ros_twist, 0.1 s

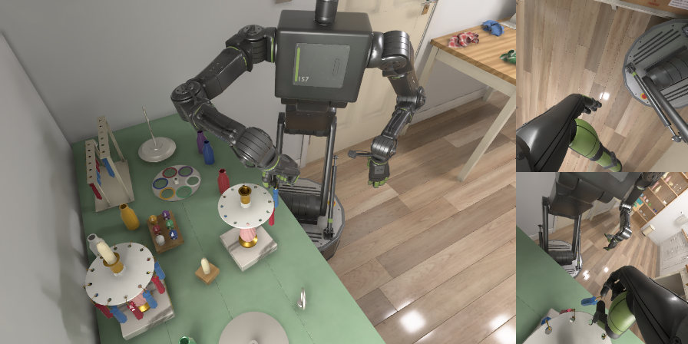R 460 -97 976, 7 -8 -99, -69 72 -11, 3, tips 18 33 106, 19 58 108, 7 45 62, -10 43 56, -22 41 51. L 85 268 698, -78 7 -62, -62 -19 76, 96, tips 15 12 123, 21 -106 124, 4 -106 125, -13 -107 122, -28 -104 102. Base. Camera 1026 -65 1630, -68 -10 -73, -13 99 -1

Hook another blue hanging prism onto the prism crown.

right_twist: {linear: {x: 0.056, y: -0.041, z: 0.000}, angular: {x: -0.13, y: -0.06, z: -0.04}}
right_gripper: {position: 0.000}
right_thumb: {thumb_x: 0.000, thumb_y: 0.000, thumb_z: 0.000}
right_index: {index_x: 0.000, index_y: 0.000, index_z: 0.000}
right_middle: {middle_x: 0.000, middle_y: 0.000, middle_z: 0.000}
right_ring: {ring_x: 0.000, ring_y: 0.000, ring_z: 0.000}
right_little: {little_x: 0.000, little_y: 0.000, little_z: 0.000}
left_twist: {linear: {x: 0.000, y: 0.000, z: 0.000}, angular: {x: 0.00, y: 0.00, z: 0.00}}
left_gripper: {position: 0.096}
left_thumb: {thumb_x: 0.000, thumb_y: 0.000, thumb_z: 0.000}
left_index: {index_x: 0.000, index_y: 0.000, index_z: 0.000}
left_middle: {middle_x: 0.000, middle_y: 0.000, middle_z: 0.000}
left_ring: {ring_x: 0.000, ring_y: 0.000, ring_z: 0.000}
left_little: {little_x: 0.000, little_y: 0.000, little_z: 0.000}
cmd_vel: {linear: {x: 0.000, y: 0.000}, angular: {z: 0.00}}
